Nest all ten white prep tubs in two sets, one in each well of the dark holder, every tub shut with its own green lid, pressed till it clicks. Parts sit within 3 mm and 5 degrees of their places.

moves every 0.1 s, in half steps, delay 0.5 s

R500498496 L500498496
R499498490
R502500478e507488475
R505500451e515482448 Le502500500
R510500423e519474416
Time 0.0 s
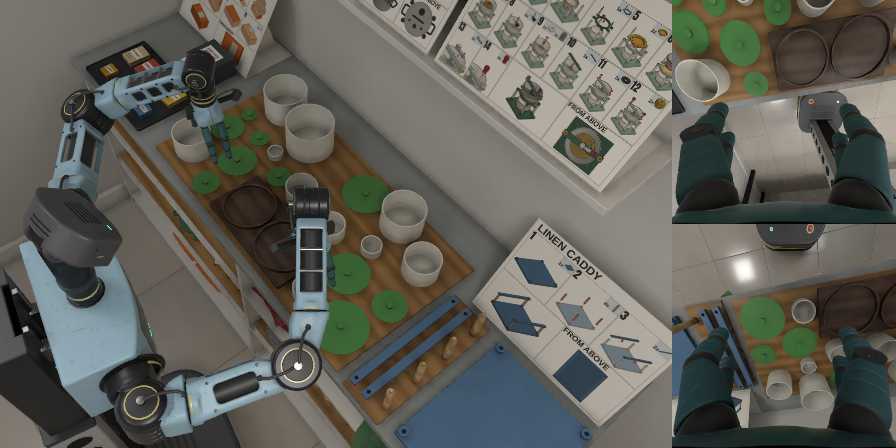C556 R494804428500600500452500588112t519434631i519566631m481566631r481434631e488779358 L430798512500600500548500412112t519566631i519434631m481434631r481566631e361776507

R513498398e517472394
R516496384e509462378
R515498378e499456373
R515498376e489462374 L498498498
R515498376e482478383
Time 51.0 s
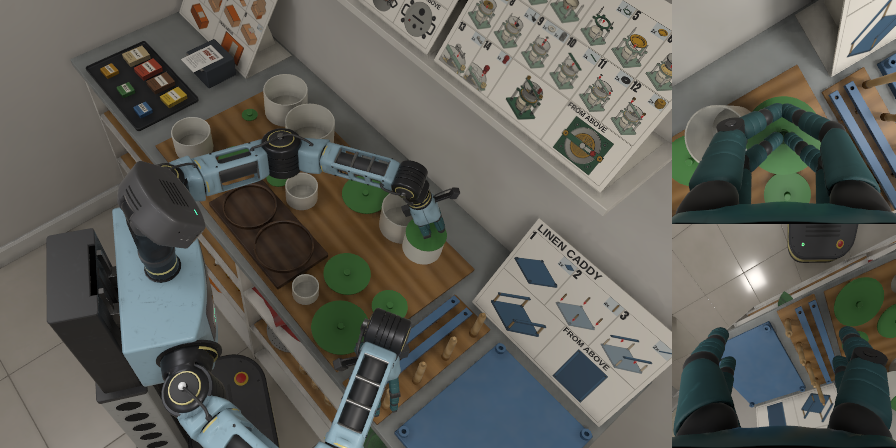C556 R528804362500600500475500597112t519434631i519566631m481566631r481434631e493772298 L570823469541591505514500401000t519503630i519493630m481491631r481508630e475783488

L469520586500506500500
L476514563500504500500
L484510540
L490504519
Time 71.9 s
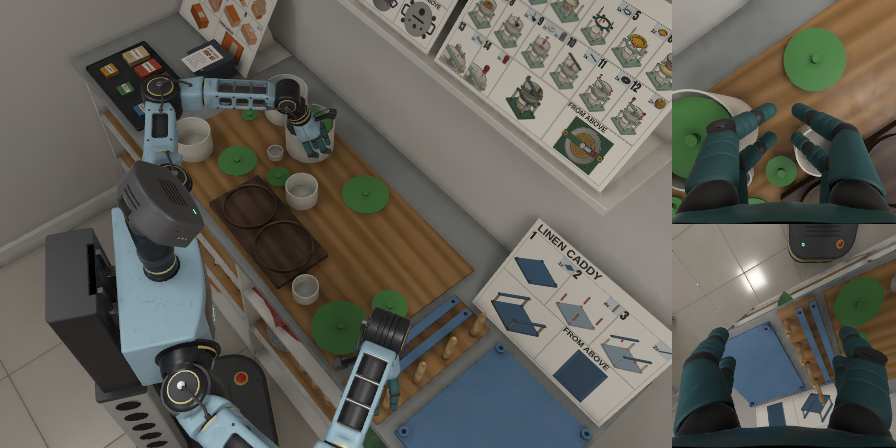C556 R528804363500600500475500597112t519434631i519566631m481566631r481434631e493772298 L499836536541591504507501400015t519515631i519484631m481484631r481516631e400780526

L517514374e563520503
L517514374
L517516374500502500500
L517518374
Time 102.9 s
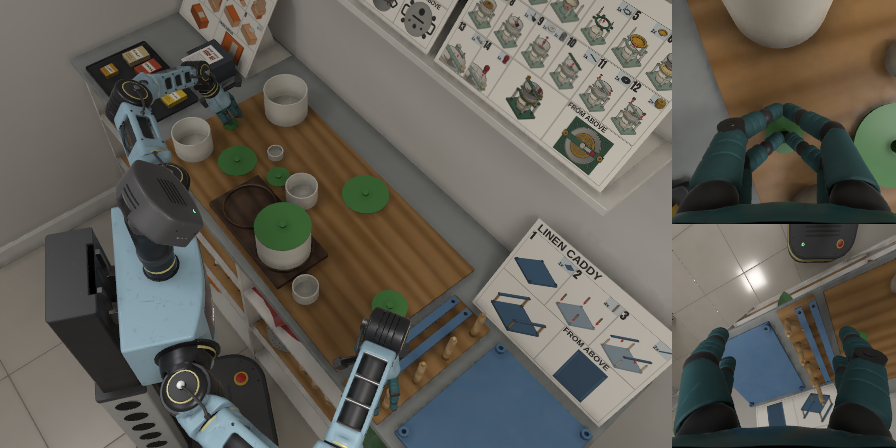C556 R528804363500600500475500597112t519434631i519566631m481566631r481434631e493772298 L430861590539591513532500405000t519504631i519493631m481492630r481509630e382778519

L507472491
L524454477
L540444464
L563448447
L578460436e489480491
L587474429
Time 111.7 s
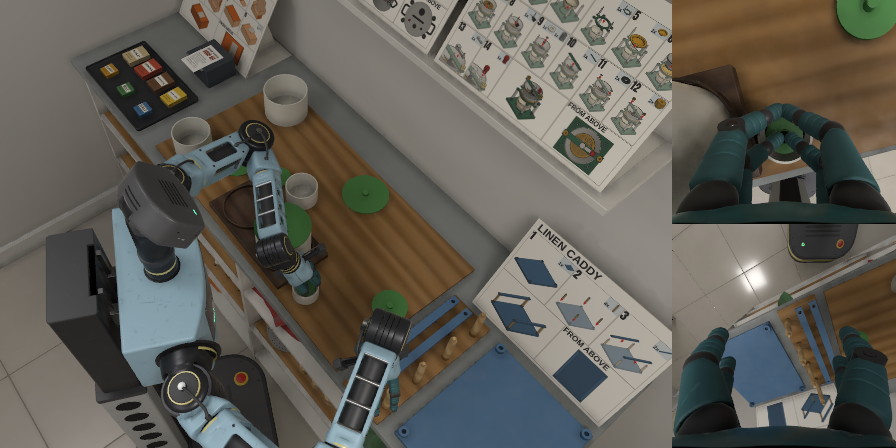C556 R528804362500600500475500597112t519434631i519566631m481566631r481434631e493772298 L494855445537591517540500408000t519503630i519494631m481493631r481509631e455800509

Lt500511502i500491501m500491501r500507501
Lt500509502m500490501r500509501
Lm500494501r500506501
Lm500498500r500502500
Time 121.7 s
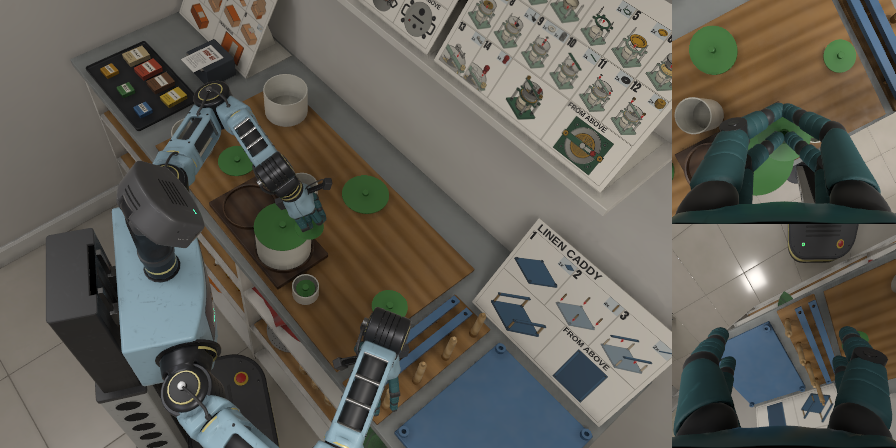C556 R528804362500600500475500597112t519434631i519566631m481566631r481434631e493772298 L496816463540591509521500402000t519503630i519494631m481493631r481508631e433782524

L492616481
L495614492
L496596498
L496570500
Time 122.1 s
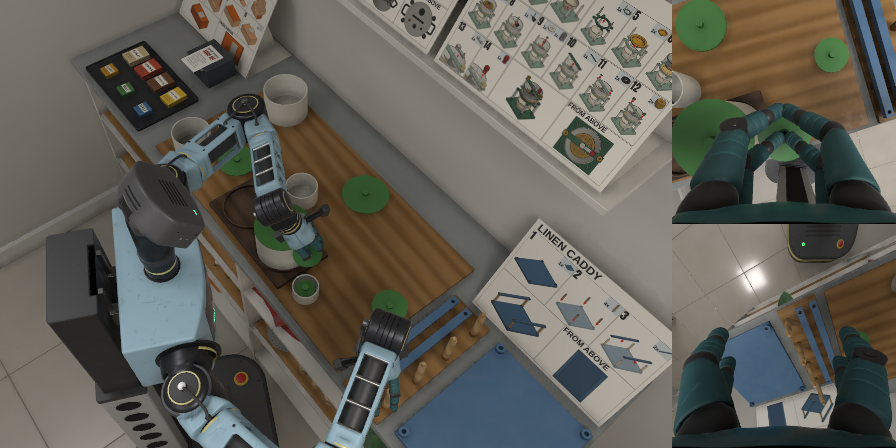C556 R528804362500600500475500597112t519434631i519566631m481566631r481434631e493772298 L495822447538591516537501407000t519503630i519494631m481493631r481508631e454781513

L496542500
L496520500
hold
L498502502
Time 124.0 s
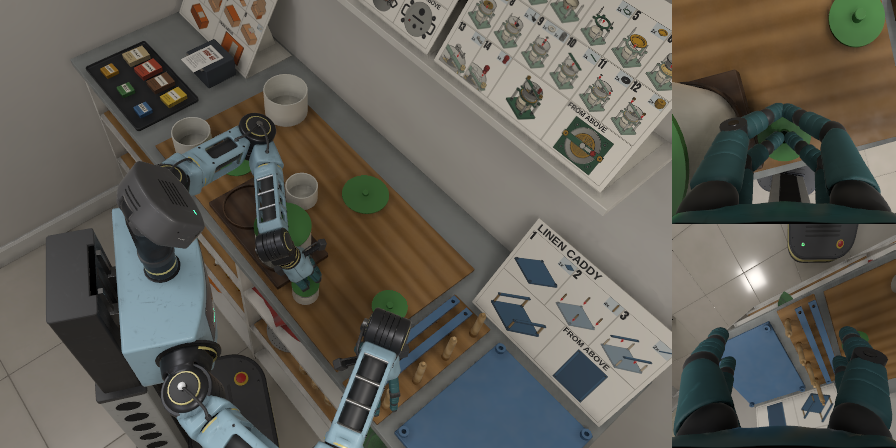C556 R528804362500600500475500597112t519434631i519566631m481566631r481434631e493772298 L494850444537591516540500408000t519503630i519494631m481493631r481508631e456794510

L498512500
L500514500500498500500
L500514500
hold
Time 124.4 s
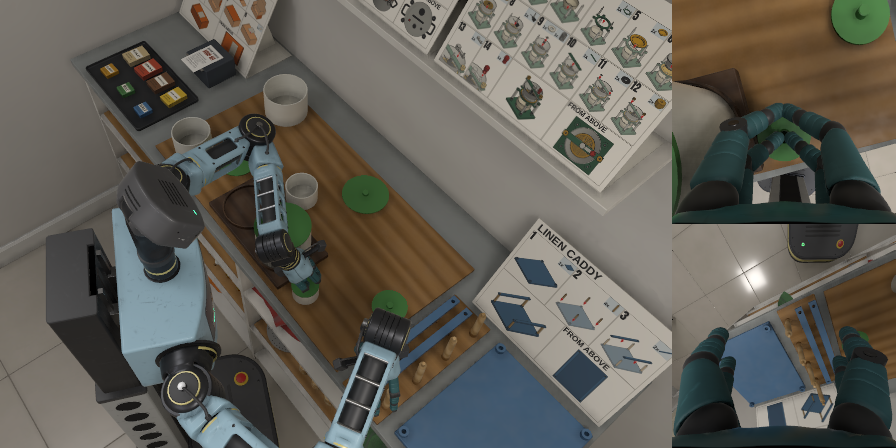C556 R528804362500600500475500597112t519434631i519566631m481566631r481434631e493772298 L494852445537591516540500408000t519503630i519494631m481493631r481508631e456795510

hold
L500506502
L500498502
L500486502500500498500
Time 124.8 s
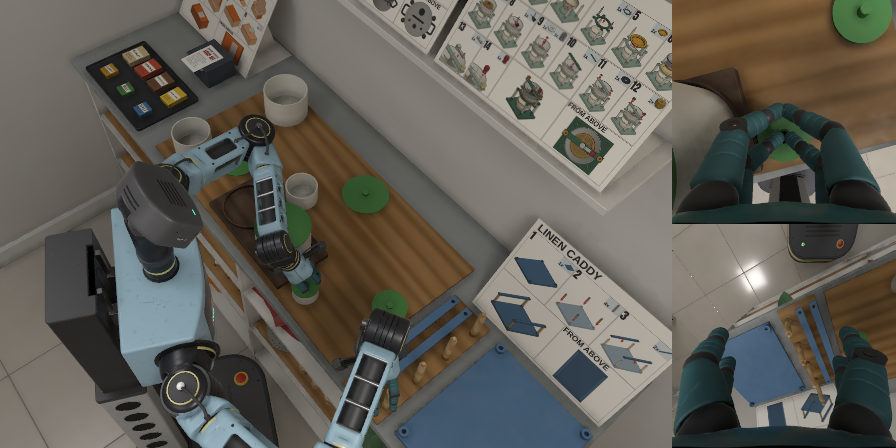C556 R528804362500600500475500597112t519434631i519566631m481566631r481434631e493772298 L494853445537591516540500408000t519503630i519494631m481493631r481508631e456795510

L500468502
L498434502
L496408504
L499390512500502500500
L502382520
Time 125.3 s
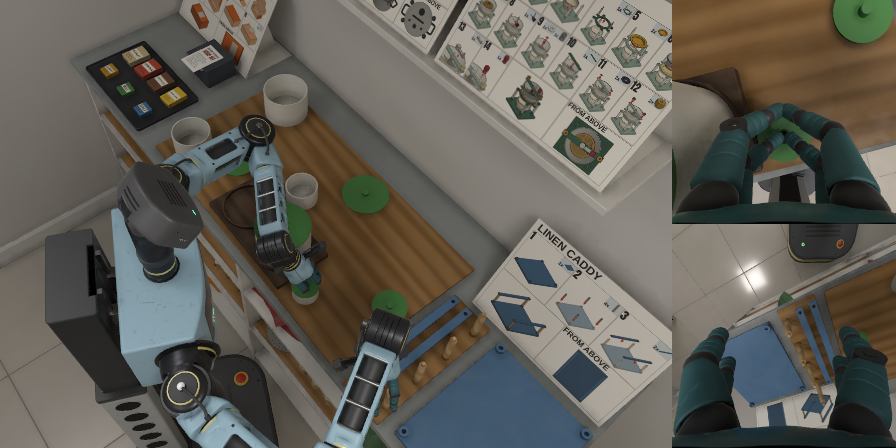C556 R528804362500600500475500597112t519434631i519566631m481566631r481434631e493772298 L494852445536592516540500408000t519503630i519494631m481492631r481508631e456795510

L503380530500504500500m500538470
Re502502502 L504382536500504500500e472440523
L503394544500506500500
L504412554502506500500
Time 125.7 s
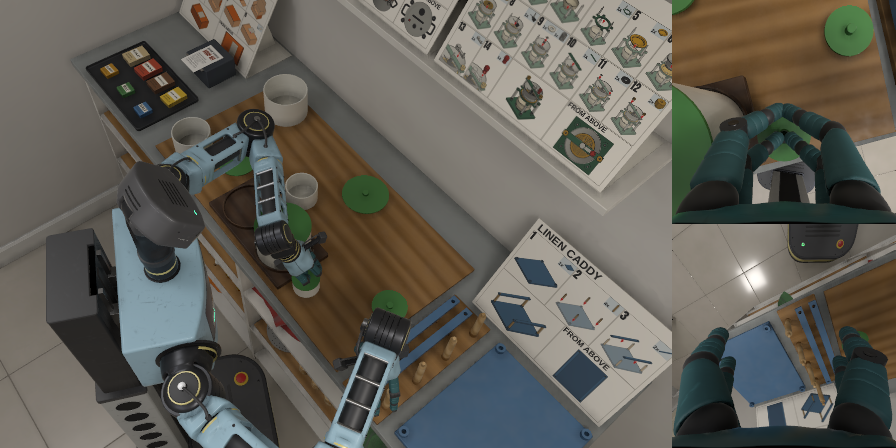C556 R528804362500600500475500597112t519434631i519566631m481566631r481434631e493772298 L494841445538591516540500408000t519503630i519494631m481492631r481508631e456791511

L506444576502510500500
L508472596500512500500
L506496612500514500500
L500506619500514500500
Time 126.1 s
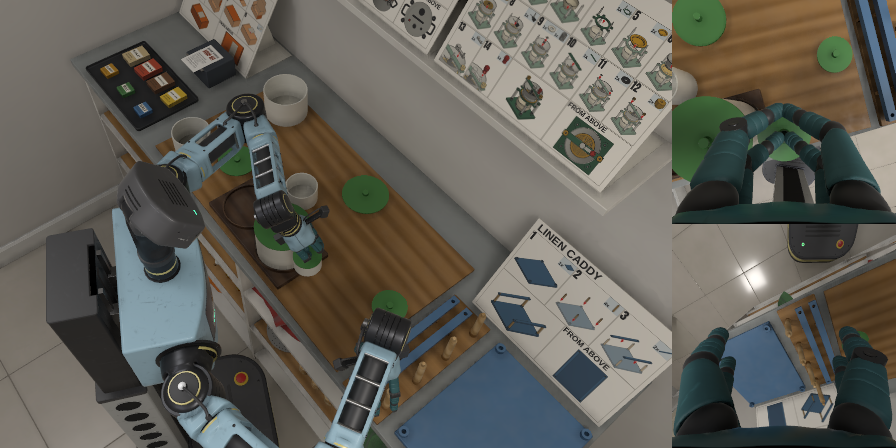C556 R528804362500600500475500597112t519434631i519566631m481566631r481434631e493772298 L495821450538591515538499407000t519503630i519494631m481493631r481508631e453782514

L496512619502514500500
L492512619502516500500
L488514618502516500500
L484516616502516500500
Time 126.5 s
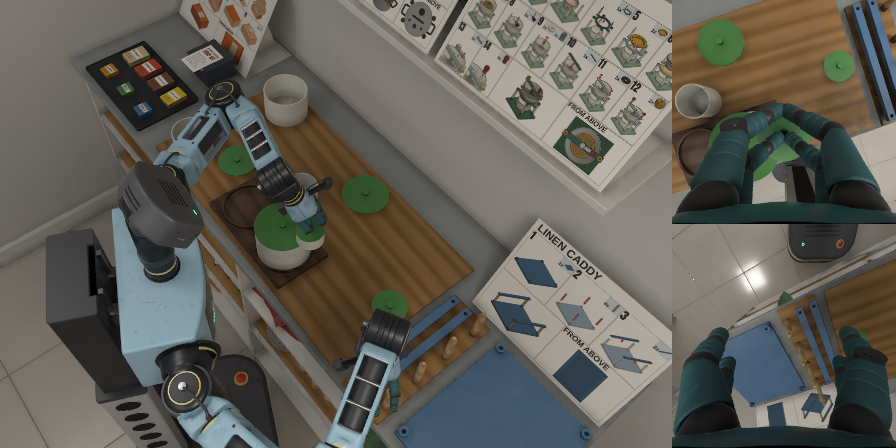C556 R528804362500600500475500597112t519434631i519566631m481566631r481434631e493772298 L496812464539591512532499405000t519503630i519494631m481493631r481508631e441778521

L482530613500514500500
L479544607500514500500
L478562597502512500500
L475570589502512498500
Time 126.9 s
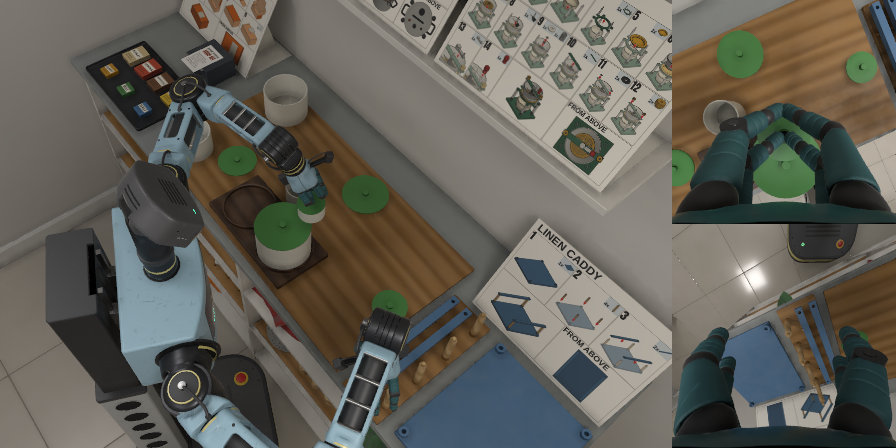C556 R528804362500600500475500597112t519434631i519566631m481566631r481434631e493772298 L496814485539591509523499403000t519503630i519494631m481493631r481508631e419780526

L474574579502510500500
L477568569502508500500
L481552550502506500500
L487534533e488504497
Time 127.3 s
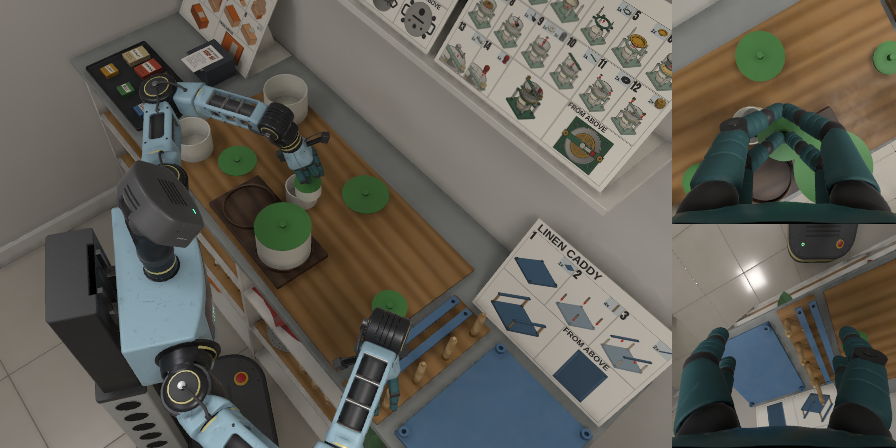C556 R528804362500600500475500597112t519434631i519566631m481566631r481434631e493772298 L493820504540592505514499401000t519503630i519494631m481493631r481508631e401779526

L492518517500502500500e494506499
hold
hold
hold
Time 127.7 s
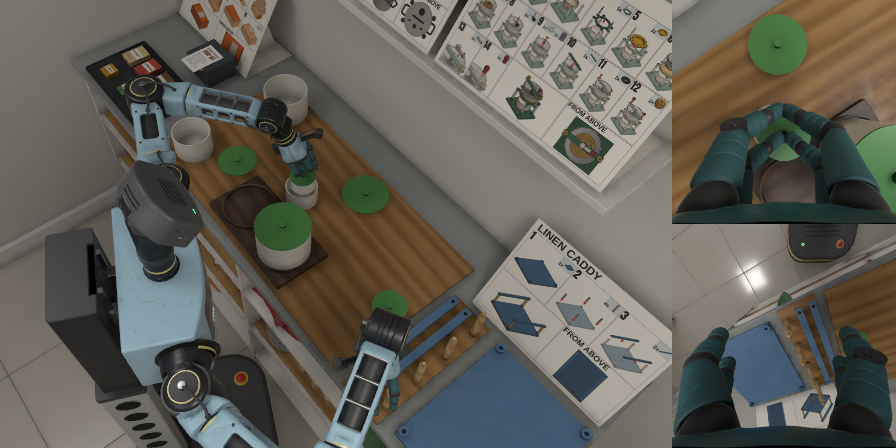C556 R528804363500600500475500597112t519434631i519566631m481566631r481434631e493772298 L490832518540591503508500400000t519503630i519494631m481493631r481508631e392778523

hold
hold
L500498496
L499496494
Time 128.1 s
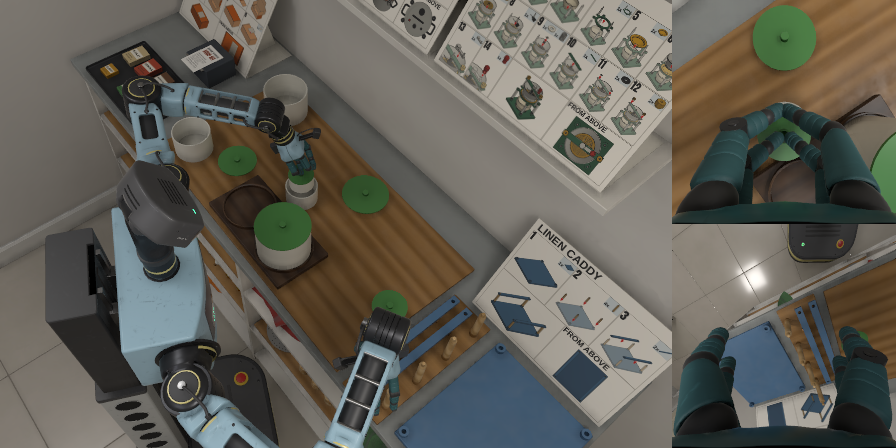C556 R528804363500600500475500597112t519434631i519566631m481566631r481434631e493772298 L489836521540591502506500400000t519503630i519494631m481493631r481508631e390779523

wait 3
L500508500
L500520502
L498540500
L498554500
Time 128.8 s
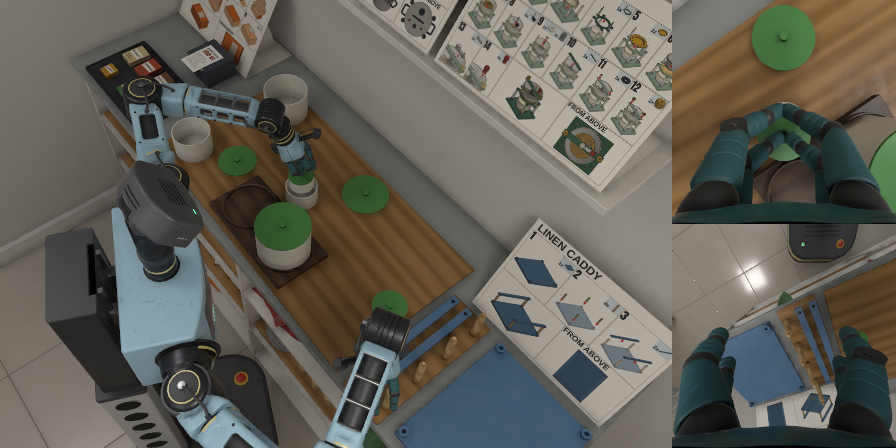C556 R528804363500600500475500597112t519434631i519566631m481566631r481434631e493772298 L489836521540591502506500400000t519503630i519494631m481493631r481508631e390779523

L498558498
L498554498
L498540498
L498526498
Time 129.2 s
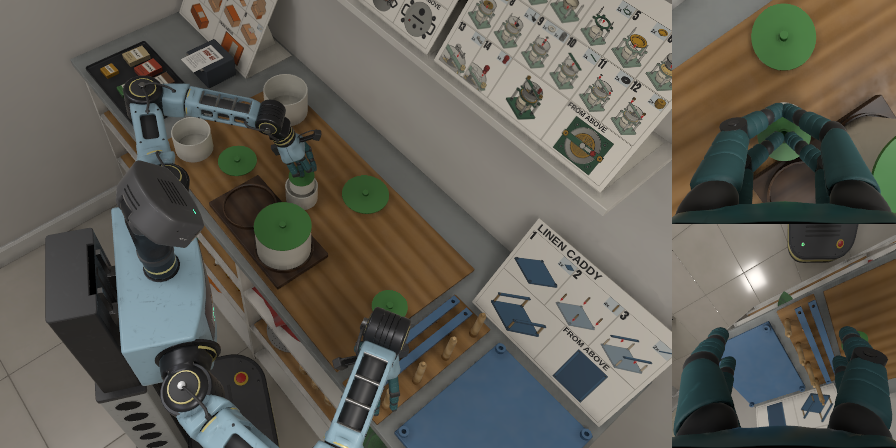C556 R528804362500600500475500597112t519434631i519566631m481566631r481434631e493772298 L489838521540591502506500400000t519503630i519494631m481493631r481508631e390779523

L498514498
hold
hold
hold
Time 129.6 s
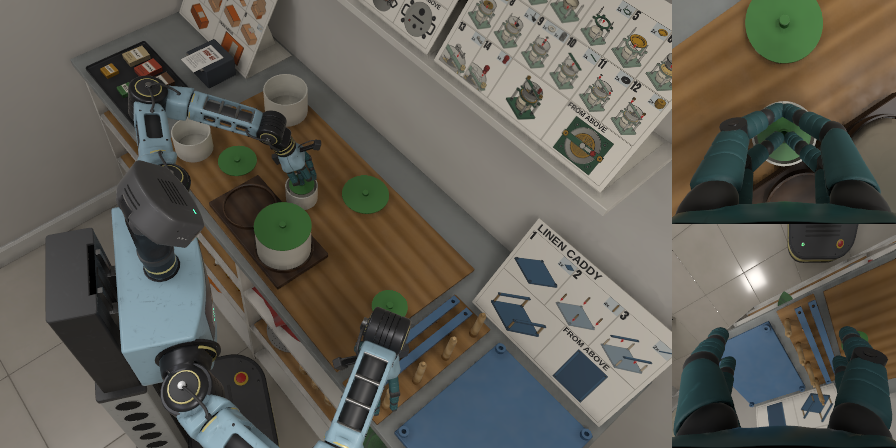C556 R528804363500600500475500597112t519434631i519566631m481566631r481434631e493772298 L489848521540591502506500400000t519503630i519494631m481493631r481508631e392779523

hold
L498500498
L498504498
L498506498t500476484i500537470r500462471
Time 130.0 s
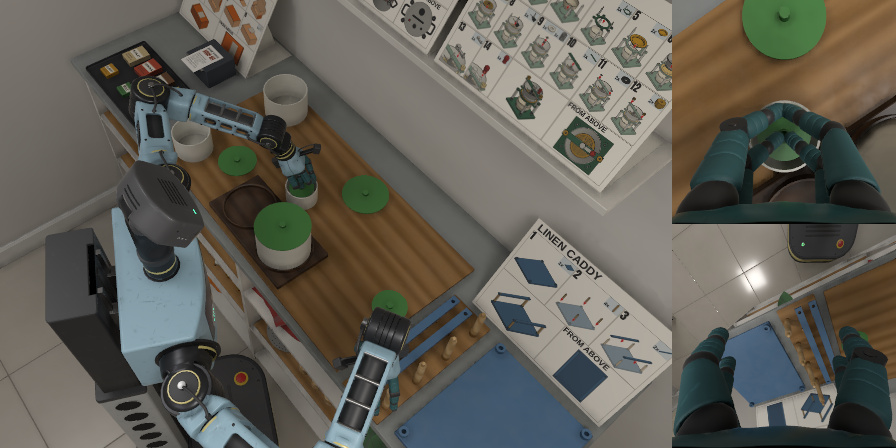C556 R528804363500600500475500597112t519434631i519566631m481566631r481434631e493772298 L489851521540591502506500400000t519503630i519494631m481493631r481508631e393780524

Lt500483490i500528480m500529480r500471480
Lt500499498i500508494m500510494r500490494
Lt500511501i500492499m500494499r500505499
Lt500511501i500490500m500491500r500508500
Lm500490500r500509500
Lm500494501r500506501
Lm500498500r500502500
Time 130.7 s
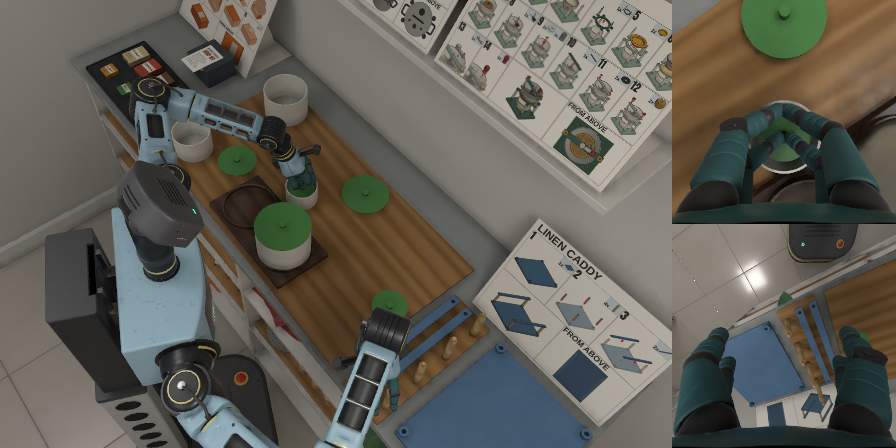C556 R528804362500600500475500597112t519434631i519566631m481566631r481434631e493772298 L489851521540591502506500400000t519504630i519494631m481493631r481508631e393780524

hold
Lm500501500r500499500
hold
hold
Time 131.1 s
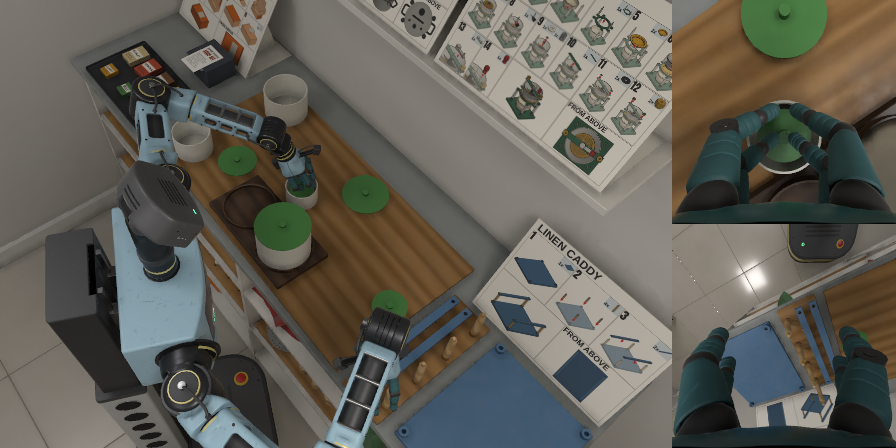C556 R528804363500600500475500597112t519434631i519566631m481566631r481434631e493772298 L489852521540591502506500400012t519514631i519487631m481486631r481514631e393780524

L503484494
L510470483
L528466457
L545472431
L561482407
L570490396
L575496390
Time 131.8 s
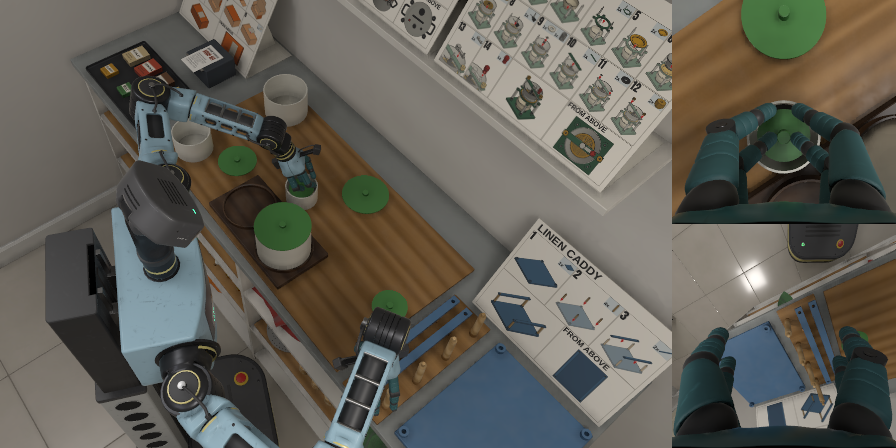C556 R528804363500600500475500597112t519434631i519566631m481566631r481434631e493772298 L489850521540591502506500400015t519515631i519484631m481484631r481516631e393780524

L575500388e617524502
L575502388e622524491
L575502388e625522481
L573504388
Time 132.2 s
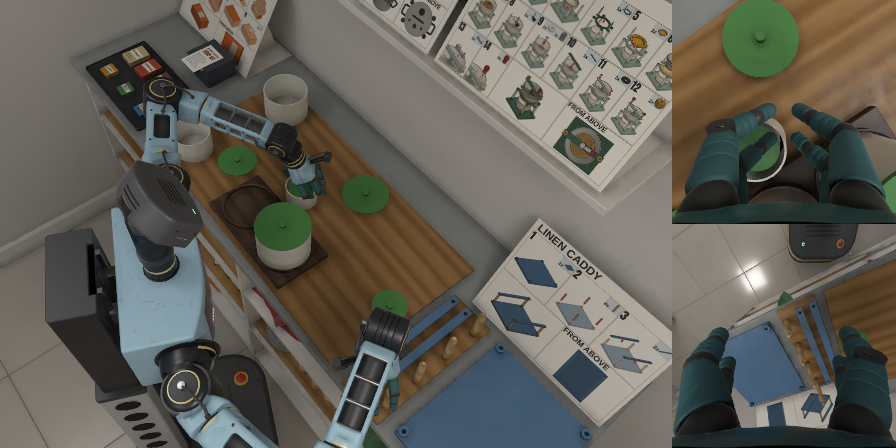C556 R528804362500600500475500597112t519434631i519566631m481566631r481434631e493772298 L497846509540592502506500400015t519515631i519484631m481485631r481515631e400782526

L573506388
L573508390
L575508388
L575510388
